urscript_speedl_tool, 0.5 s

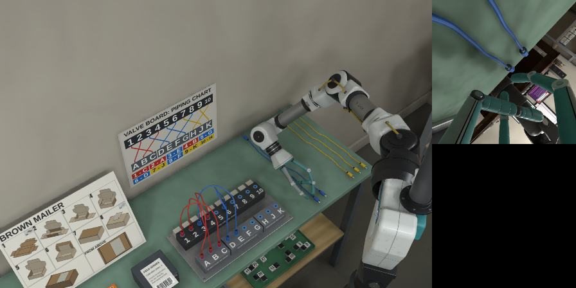R 323 1538 1126, 58 50 -64, 46 -85 -25, 49, tips 0 54 154, 17 10 200, -17 10 199. Base. Camera 1565, -1 74 67, 100 2 0

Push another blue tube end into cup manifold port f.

speedl(in_tool([0.039, -0.007, 0.041, -0.02, -0.15, 0.35]), a=5)
rq_move(183)
set_thumb([0.000, 0.000, 0.000])
set_index([0.000, 0.000, 0.000])
set_middle([0.000, 0.000, 0.000])
set_base([0.000, 0.000, 0.000])
